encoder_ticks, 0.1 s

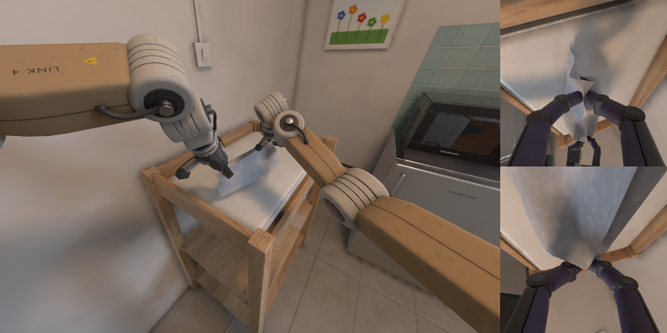R joints 77 -2 -31 54 1 -90 -18, 692 -208 1026, 66 -27 -70, 65 68 34, 0, tips 0 -5 146, 0 8 148. L joints 123 -3 -99 76 -70 2 28, 524 -8 1028, 53 -20 -83, 72 62 31, 0, tips 0 8 145, 0 -7 146. Torso joints 415. Head -10 33. Camera 119 -16 1304, 82 -15 -55, -17 -98 0
2928,2022,1694,2664,2054,1023,1839,0,0,-5,146,0,8,148,3452,2017,921,2909,1255,2076,2367,0,0,8,145,0,-7,146,415,1934,2425

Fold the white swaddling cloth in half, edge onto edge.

2928,2022,1694,2664,2054,1024,1839,0,0,9,138,0,-18,134,3452,2017,921,2909,1255,2076,2367,0,0,-5,139,0,12,136,415,1934,2425
